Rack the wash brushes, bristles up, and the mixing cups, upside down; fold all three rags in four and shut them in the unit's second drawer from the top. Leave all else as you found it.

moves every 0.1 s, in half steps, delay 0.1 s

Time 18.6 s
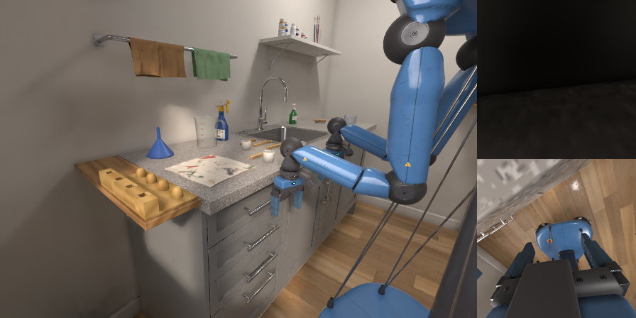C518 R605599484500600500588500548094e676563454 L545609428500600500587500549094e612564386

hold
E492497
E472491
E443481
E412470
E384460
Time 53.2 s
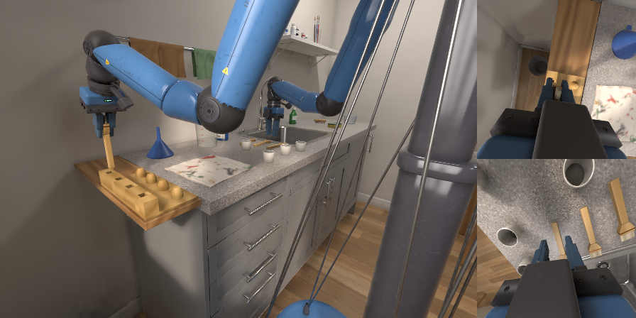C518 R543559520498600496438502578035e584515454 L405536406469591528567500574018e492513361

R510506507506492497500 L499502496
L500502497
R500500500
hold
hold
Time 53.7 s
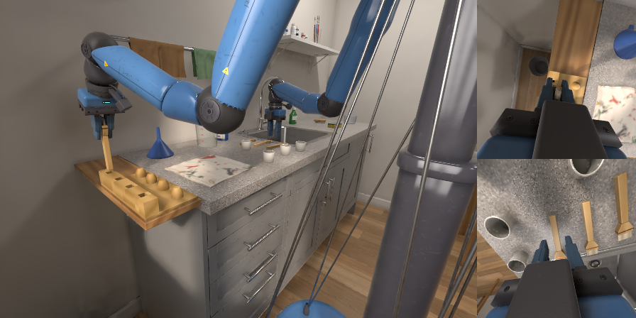C518 R545560522500600500434500575035e584515453 L405537405469591528567500574018e493513361

hold
L499500499
L499502499
L497504500
L497504500
L497504500
L497506500
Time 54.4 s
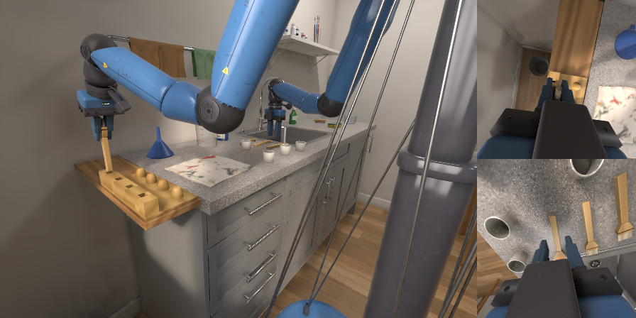C518 R545560522500600500434500575035e584515453 L404538405469591528567500574018e492513361

L497506500
L497508500
L500510500
L501510499
L500510500
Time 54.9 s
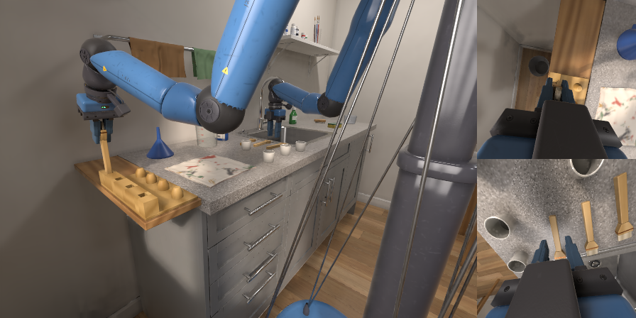C518 R545560522500600500434500575035e584515453 L404540405469591528567500574018e492513361

L500510500
L501510501
L500510500
L500510500
L501510499
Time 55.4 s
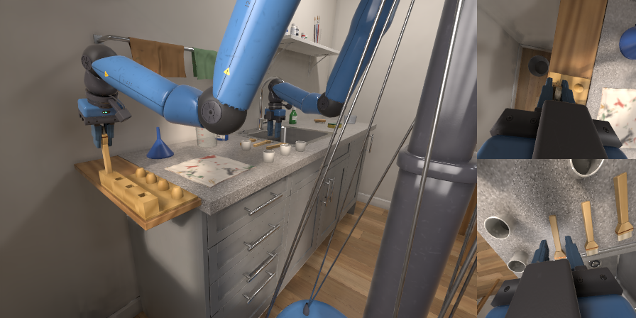C518 R545560522500600500434500575035e584515453 L404544405469591528567500574018e493513361

L501508499
L500508500
L500510500
L500510500
R500500500 L500510500
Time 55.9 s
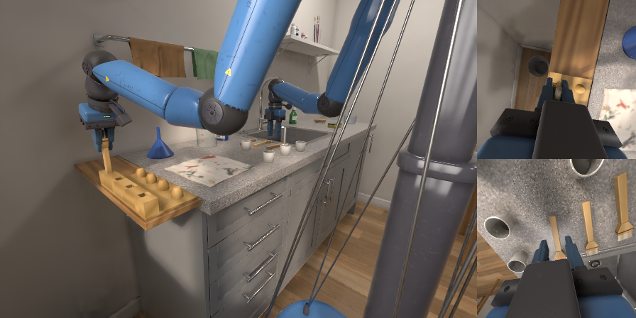C518 R545560522500600500434500575035e584515453 L404546405469591528567500574018e494513360

L500510500
L500510500
L501508499
L501508499
L500508500
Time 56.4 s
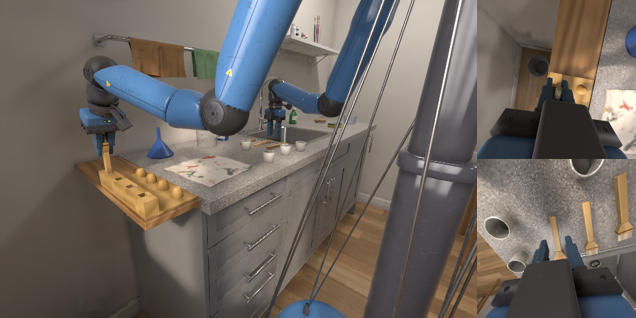C518 R545560522500600500434500575035e584515453 L404549405469591528567500574018e495514360

L500500500
hold
hold
hold
hold
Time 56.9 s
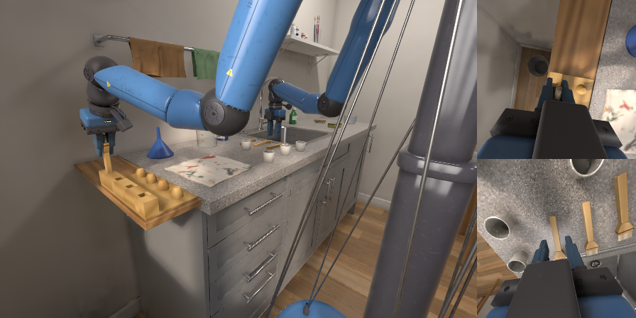C518 R545560522500600500434500575035e584515453 L404549405470591528567500574018e494514360

hold
L500500500501500501528
hold
hold
hold
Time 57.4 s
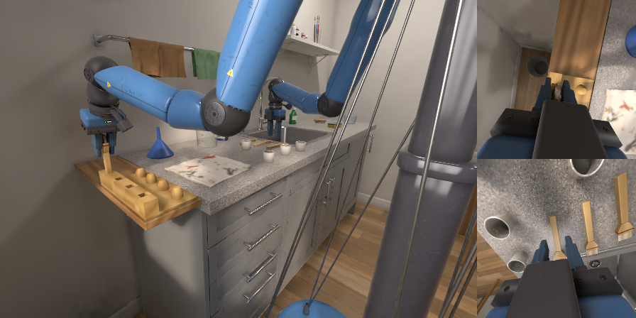C518 R545560522500600500434500575035e584515453 L404549405469591529567500574038e495514360

hold
hold
L501498499
R500506500 L506492495
R500514500 L512484489
R503524500 L519472485
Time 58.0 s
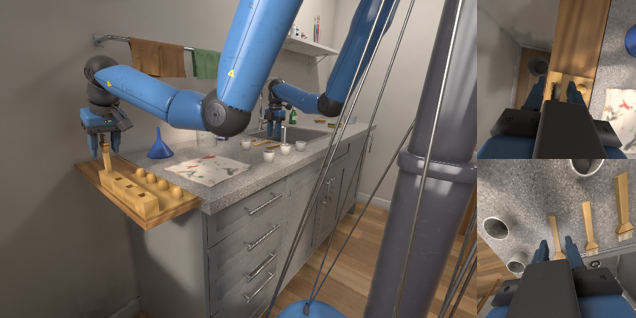C518 R545561522500600500434500575035e584515453 L405548404469591529567500574046e495514360

R504532499500502500500 L525462479500498500500
R504534499 L526458481
R503532500 L523456484
R501532499 L517450486
R501528499 L514450489500500500500
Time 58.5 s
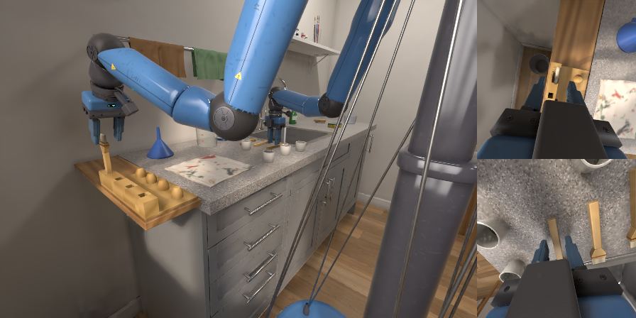C518 R546570522500600500435500576035e585516452 L411537399468590528566500575046e499515358

R500520500 L510460493
R500512500 L509472497
R500506500 L504486499
hold
L500498500
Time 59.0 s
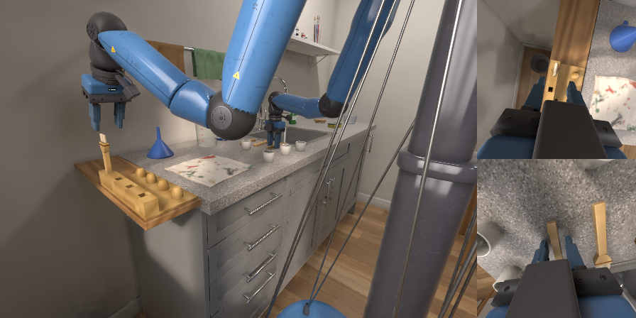C518 R546574522500600500435500576035e585516452 L413529398468590528566500575046e498515358

R500498500500502500465
hold
R500500500500500500500
hold
hold
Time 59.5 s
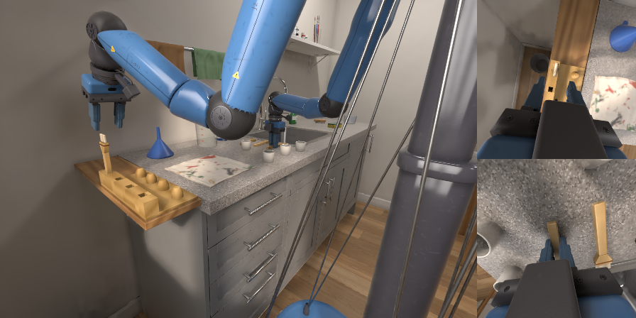C518 R546574522500600500435500576015e585516452 L413529398468590528566500575046e497515358

hold
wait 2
R499482499 L504500502
R499464499499502501500 L510500505
R499448496497504503500 L517498506
R495438491494508503500 L522498509
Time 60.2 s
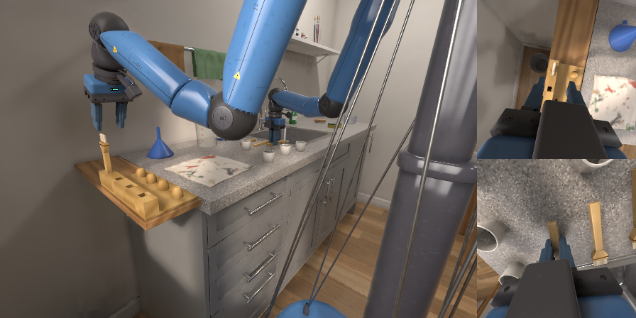C518 R545569521499600500436500577015e585516452 L414529399468590528566500575046e498515358

R488448487491514503500 L524500511
R479466481487520504500 L521500511
R474480478484526507500 L521500511
R471488475481528507500 L522498512
R468492472481530507500 L524498511
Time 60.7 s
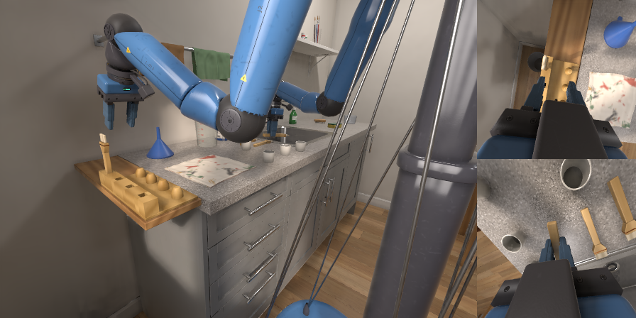C518 R540559516494599487453508588015e583514455 L421529402468590528566500575046e503517358

R468492472483530508500 L522498509
R471492472483530508500 L522498509
R471490472483530508500 L522498509
R470492474483530508500 L524498511
R470494474481530507500 L524498511
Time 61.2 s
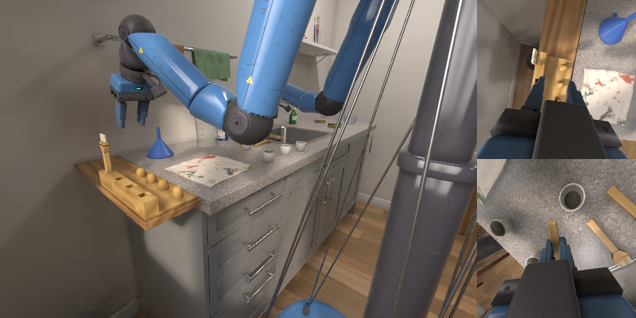C518 R532556509483596476477520595015e583514455 L427528405468590528566500575046e506517358

R468494472480530508500 L521498511
R467492474481530509500 L522496512
R468492472483530508500 L524498511
R468492472483530508500 L522500509
R468492472483530508500 L521498511
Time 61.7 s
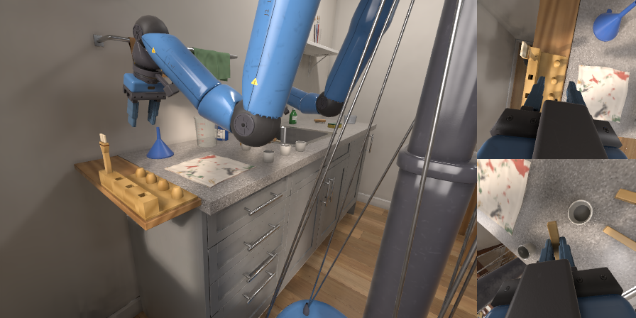C518 R522555500466588466505537593015e583515453 L434528408468590528566500575046e510518357

R468492475483530508500 L521498511
R470494476483530508500 L522500509
R470494476481530509500 L524498511
R470492476481530509500 L522498512
R468490475483528508500 L521498511
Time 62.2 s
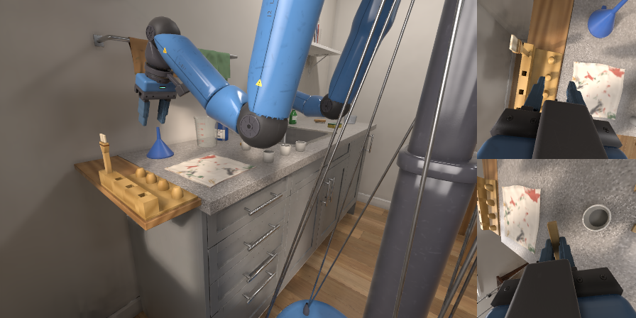C518 R513553494450579464527554580015e586517448 L440528412468590528566500575046e513519357

R468490475483528508500 L521498511
R468492475481530507500 L521498511
R470492476481530507500 L522498509
R472492477481528507500 L522498509
R475492477479524504500 L522498512
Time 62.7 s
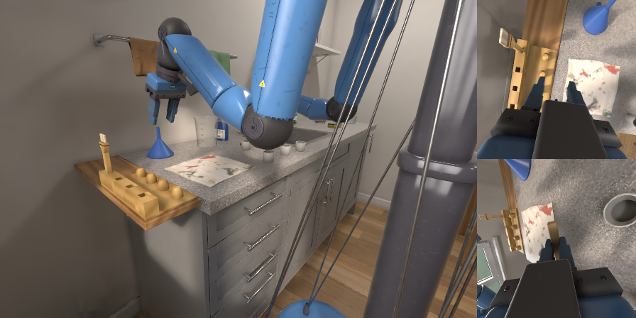C518 R506551487437570467542567561015e588518443 L445527414468590528566500575046e515519357

R478492477477520499500 L522498512
R481494477473516495500 L522498512
R484496477471512492500 L522500512
R485496478468510489500 L522500512
R488496478468508489500 L522498512
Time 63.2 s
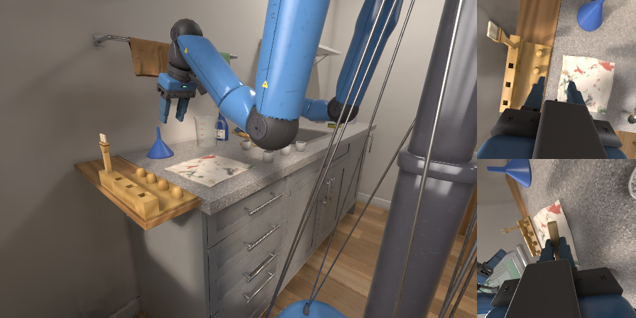C518 R500549480435564459555577532015e588518441 L452527418468590528566500575046e518520356

R489496480468506489500 L522498512
R489496480468506489500 L524498511
R488496478466506488500 L524498511
R488496478466506488500 L521498511
R486494480468508489500 L521498511
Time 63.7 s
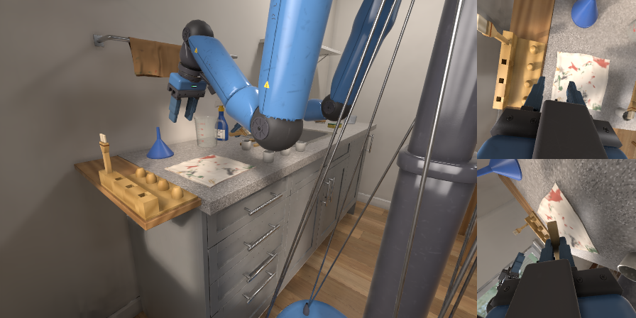C518 R496548474439556444565576504015e584517446 L458526421468590528566500575046e519520355

R486494480468508489500 L521498511
R488492478468506489500 L522498509
R488492478465506489500 L524498508
R489494480466508488500 L524498508
R488496481468508489500 L524498511
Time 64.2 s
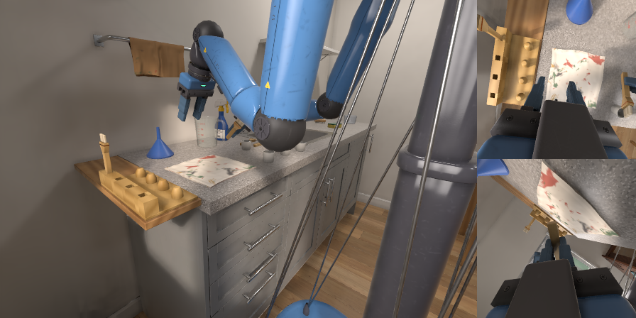C518 R493547469440544433572566479015e581516448 L463526424468590528566500575046e521520355

R488496481468508489500 L522498512
R486494483468506489500 L522498512
R485494481468506489500 L522498512
R486494480466508488500 L521498511
R486494480466508488500 L522500509
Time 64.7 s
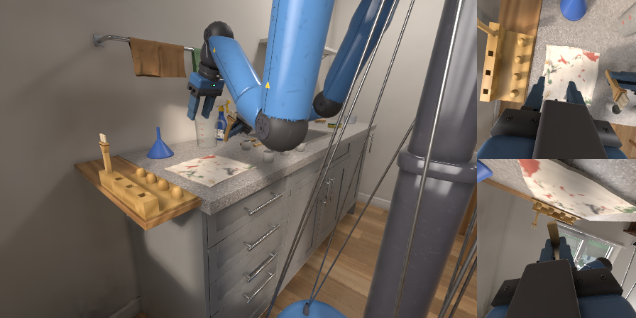C518 R489545463439527426577544454015e579515449 L470526427468590528566500575046e522520355

R486492480468506489500 L524500508
R486492483468508489500 L522498509
R486492483468508489500 L521498511
R485494481468506489500 L522498512
R484494480469506491500 L524498511
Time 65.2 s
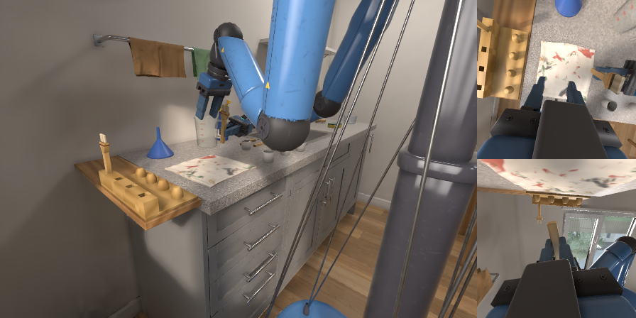C518 R485544458436511424577518439015e577515449 L476525430468590528566500575046e523520356

R477494475472506491500 L524498511
R470494468476506492500 L521498511
R459494456483504494500 L521498511
R452498449490504495500 L521498511
R456498456496502498500 L517498509
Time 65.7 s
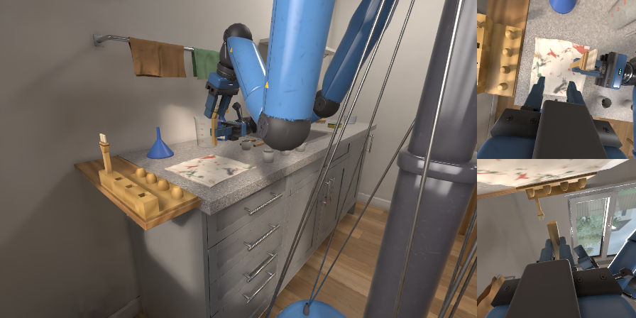C518 R475542448433501425575500433015e574515446 L482525433468590528566500575046e523520357

R470498468 L511498506
R485500484
R496500496 L503500500
hold
hold
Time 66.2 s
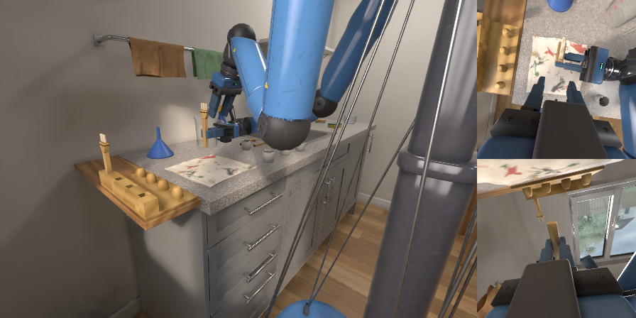C518 R471542443433500426574500433015e573515445 L484525434468590528566500575046e523520357

L494502505500500500503
L487504512
L477508519
L468510525500500500497
L465512527
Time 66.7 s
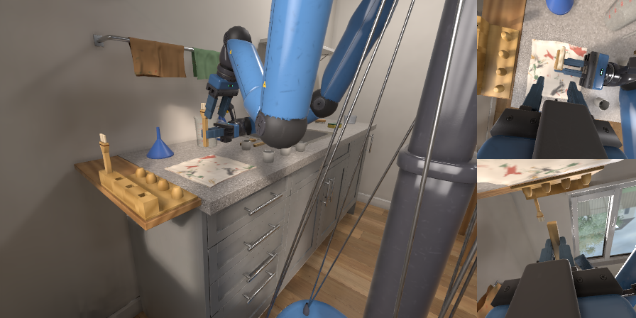C518 R471542443433500426574500433015e573515445 L479527438468591528566500575049e521519361

L468512527500500500492
L470512526
L472512526
L478508521
L484504515
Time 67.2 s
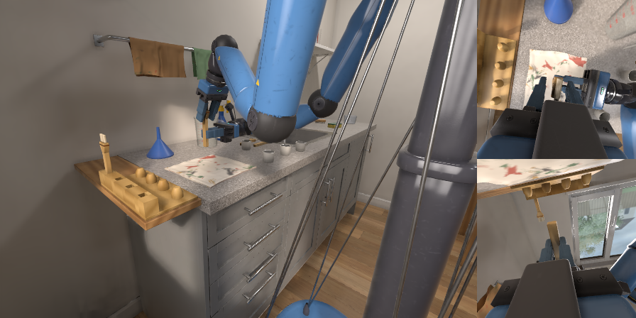C518 R471542443433500426574500433015e573515445 L471530445468591528566500575041e518518365

hold
L499500501
hold
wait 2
L500500500501500501460
hold
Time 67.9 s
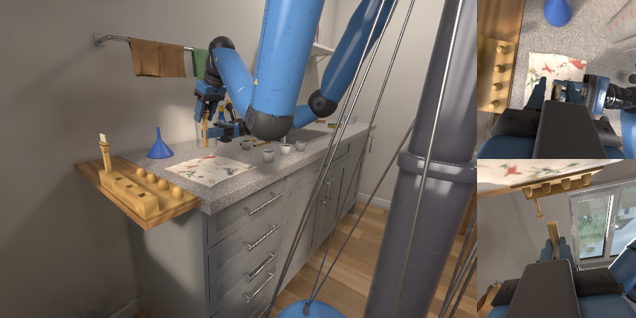C518 R471542443433500426574500433015e573515445 L470530446468590528566500575041e517518367

hold
hold
hold
hold
hold
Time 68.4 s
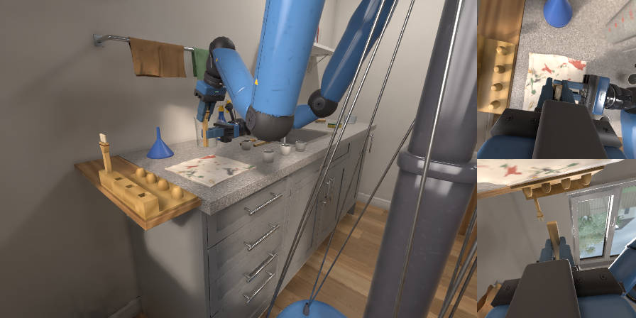C518 R471542443433500426574500433015e573515445 L470530446468590529566500575018e518518367

hold
R500498500500500500520
hold
hold
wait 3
R507500504 L500498497
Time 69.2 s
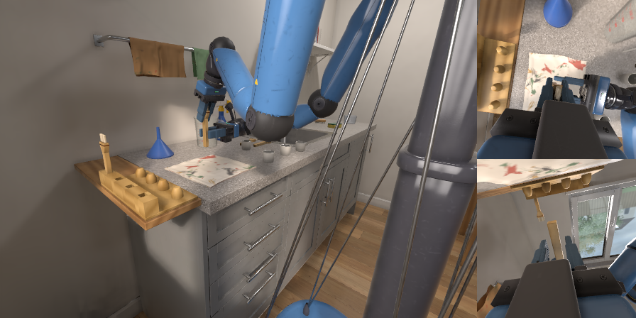C518 R471542443433500426574500433035e573515445 L470530446468590529566500575018e518518367

R519500518 L497498494
R533500532503500500500 L490500490
R545502545507498502500 L486500485
R547502547513498505500 L484500483
R537504539518496508500 L482500481
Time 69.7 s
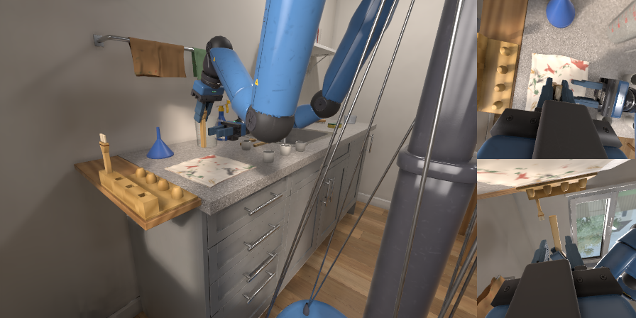C518 R480543453434503425575505434035e577515447 L467530443468590529566500575018e517518365

R527504529522494509500 L482500481
R521504525528494509500 L484500480
R516506520532492511500 L484500480
R515506519532492511500 L482500481
R515506519532494511500 L482498481
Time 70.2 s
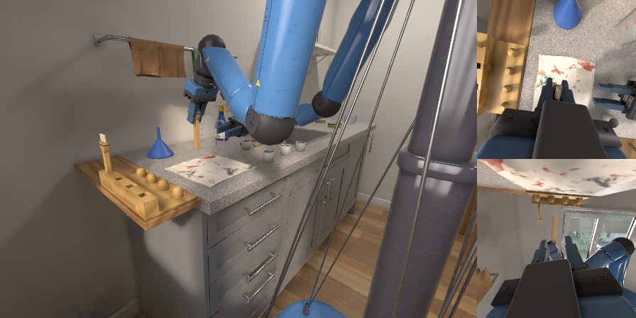C518 R486544459437515424577527442035e577515449 L463531438468590529566500575018e517519363

R515506519532494511500 L481498480
R514506517532492511500 L482498481
R514506517534492512500 L482498481
R514506517534492512500 L482500481
R516506517532494511500 L482500481
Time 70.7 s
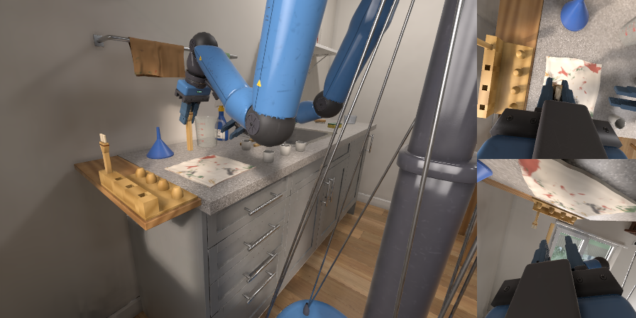C518 R490546464439532427576551459035e579515449 L458530433468590529566500575018e517519361

R515506519532494511500 L481500482
R514508520532492511500 L481498482
R514506520532492511500 L482498481
R514504520532494511500 L482500481
R514504520532494511500 L479500481
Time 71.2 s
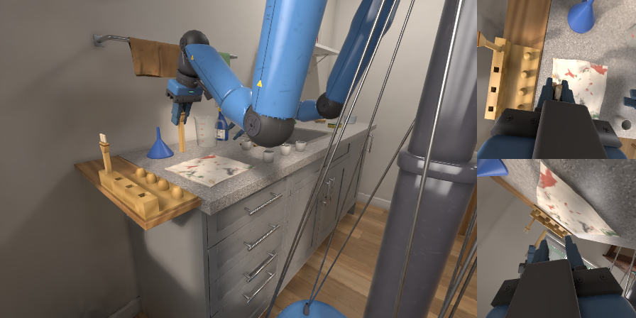C518 R494548471439548437570570486035e582516447 L452530427468590529566500575018e516519359

R514504520532494511500 L479500481
R515504519534492512500 L479500481
R515504519534492512500 L479500481
R512504519532494511500 L481500482
R512502519532494511500 L481500482
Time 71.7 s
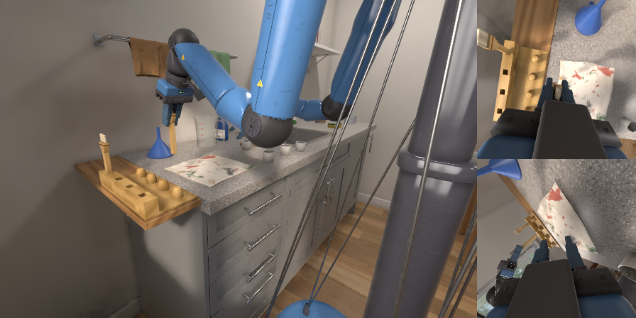C518 R497549476437558448562577511035e585517445 L447531422468590529566500575018e515519358

R512502522532492511500 L481500480
R512502522532492511500 L481500480
R512502522532494511500 L482500481
R512504522531492509500 L482500481
R513504523529488508500 L482502481
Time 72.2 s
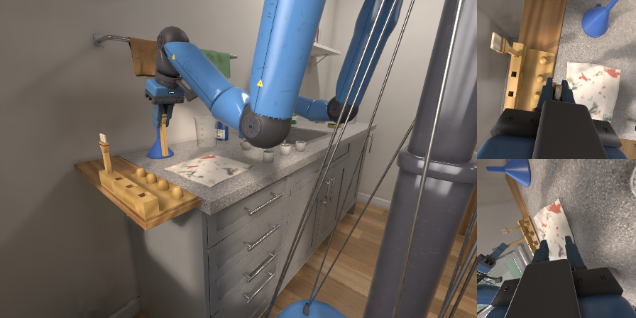C518 R501550482433565464551575542035e589519440 L441531416468590529566500575018e514519357

R516504523525484506500 L482500481
R516504526523480503500 L482500481
R516504529521476499500 L482500481
R516506529520472495500 L481500482
R518506527517470495500 L481500482
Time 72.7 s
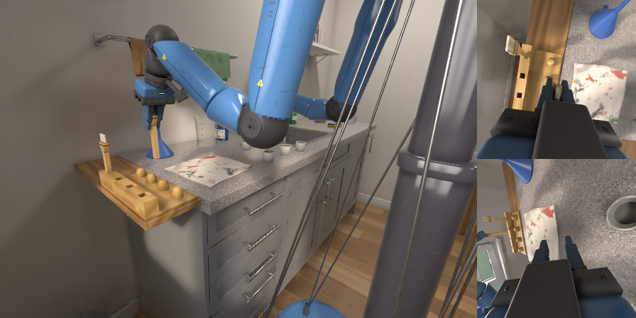C518 R505551490439572465538564567035e587518445 L436531411468590529566500575018e513519357

R519506529517470495500 L479500481
R519506529519470493500 L479498481
R520504530519470493500 L481498482
R520504530516470493500 L482500481
R519504532516470493500 L484500483
